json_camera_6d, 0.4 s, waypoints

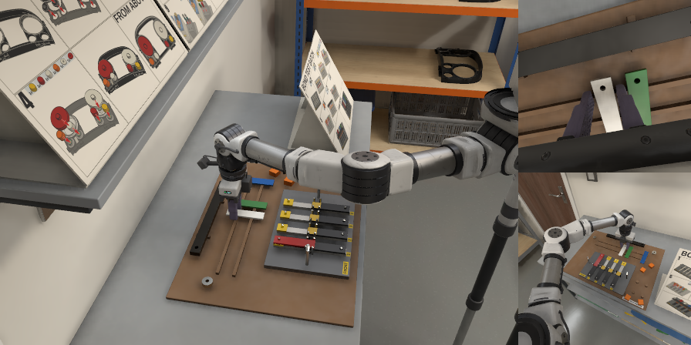R -63 101 1341, 2 80 60, 21 -59 78, 31. Base. Camera 915, -2 -80 -60
{"arm": {"position": [-0.063, 0.101, 1.341], "rotation": [-0.978, -0.107, 0.177, 0.206, -0.592, 0.779], "gripper": 0.031}, "base": [0.000, 0.000, 0.000]}

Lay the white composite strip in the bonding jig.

{"arm": {"position": [-0.063, 0.098, 1.340], "rotation": [-0.979, -0.106, 0.177, 0.205, -0.591, 0.780], "gripper": 0.015}, "base": [0.000, 0.000, 0.000]}
